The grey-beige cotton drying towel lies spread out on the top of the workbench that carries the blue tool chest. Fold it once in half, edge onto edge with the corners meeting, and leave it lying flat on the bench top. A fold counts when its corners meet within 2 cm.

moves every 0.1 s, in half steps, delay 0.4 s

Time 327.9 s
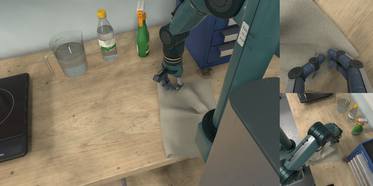C549 R519659392500600499423500564003t500491622i510509623m490509623e543558363

R475502520500496500500i500501500
R466502521500494500500
R457502516500492500500m500502501
R453502511502490501500
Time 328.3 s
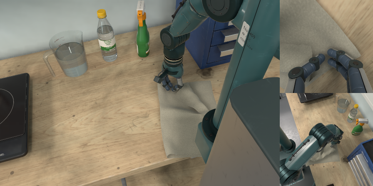C549 R519662394500600500423500563003t500491622i510508623m490508623e543561364

R450502506502490501500t500499500m500503501
R447502503500490500500i500502500
R446502500500488500500
R447502496502488501500m500504501
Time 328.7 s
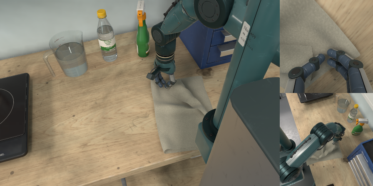C549 R512662398500600499420500560002t500491622i510508623m490507623e539565365

R452500494501490502500i500501501m500504502
R460500494499490502500m500502501
R473500492t500504498i500498499m500498499
R486498491500496500500t500507497i500496498m500496498
